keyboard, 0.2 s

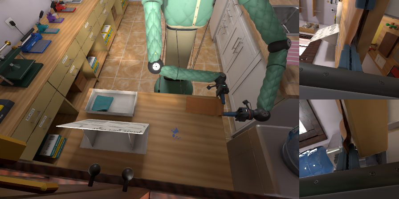R 469 854 487, -11 10 -99, 9 99 9, 2. L 455 852 398, -98 16 12, 15 99 -2, 2. Base. Camera 868, -4 85 53, 100 5 0

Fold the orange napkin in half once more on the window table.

R> a3 r8 w1 k1 e1 l5 x2 L> a4 r10 k1 l4 x2
